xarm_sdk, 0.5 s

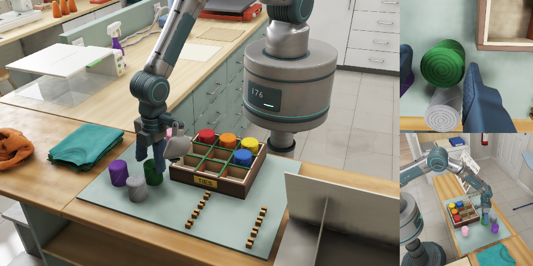R 679 15 74, 0 0 -100, -8 100 0, 64. Base. Camera 1172 685 703, -59 -60 -53, -70 72 -4
arm.set_servo_cartesian([679.0, 15.3, 74.5, -179.8, -0.2, -175.5])
arm.set_gripper_position(605)
base.move(0.0, 0.0, 0.0)

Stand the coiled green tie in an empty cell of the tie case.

arm.set_servo_cartesian([678.7, 13.4, 68.4, -179.9, 0.0, -175.5])
arm.set_gripper_position(416)
base.move(0.3, -0.1, 0.0)
